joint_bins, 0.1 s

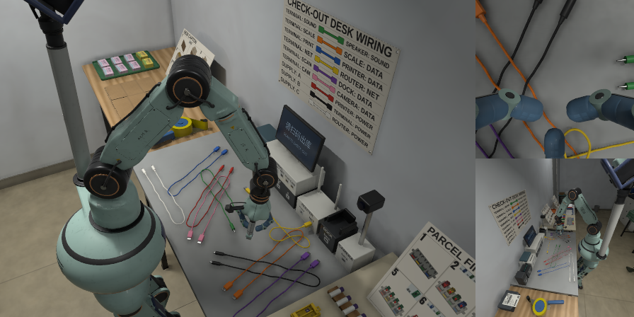R joints 27 32 117 1 35 -75, 355 -194 115, -13 4 -99, 68 73 -6, 23, tips 0 -20 133, 17 10 132, -17 10 133. Torso joints 322. Base. Camera -78 -919 1112, 36 68 -63, 88 -47 0

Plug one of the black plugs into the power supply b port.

130 131 126 129 133 113 42 128 128 128 128 128 128 128 128 128 128 128 128 128
